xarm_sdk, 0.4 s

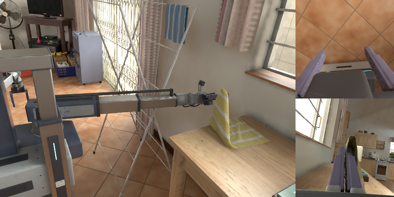R -341 -943 925, -88 -7 47, -3 100 8, 2. L 654 -42 577, 0 0 -100, 0 -100 0, 80. Camera -990 -148 1343, 78 -45 -43, -47 -88 5
right.set_servo_cartesian([-341.3, -942.9, 924.9, 9.5, -61.6, -6.5])
right.set_gripper_position(20)
left.set_servo_cartesian([653.9, -41.9, 576.8, -180.0, 0.0, 0.0])
left.set_gripper_position(850)

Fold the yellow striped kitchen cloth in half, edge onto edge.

right.set_servo_cartesian([-345.5, -1012.9, 869.1, 65.1, -56.1, -52.8])
right.set_gripper_position(0)
left.set_servo_cartesian([654.0, -41.9, 576.5, -180.0, 0.0, 0.0])
